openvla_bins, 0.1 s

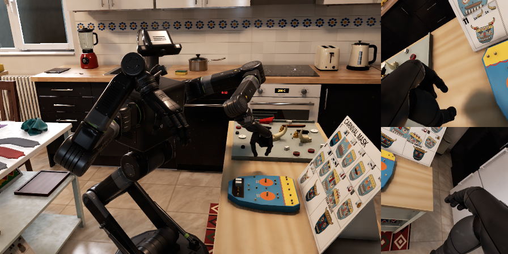R -58 25 989, 3 94 34, 83 17 -54, 96, tips 15 -12 123, 21 106 124, 4 106 125, -13 107 122, -28 104 102. L 280 103 1346, 2 94 34, -99 7 -14, 16, tips 15 -25 125, 15 -69 126, 6 -44 73, -10 -40 66, -22 -40 59. Base. Camera 651, -3 -94 -34

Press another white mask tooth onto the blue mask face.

128 128 128 128 128 128 255 128 128 128 128 128 128 128 128 128 128 128 128 128 128 128 140 122 144 128 120 125 43 128 128 128 128 128 128 128 128 128 128 128 128 128 128 128 128 128 128
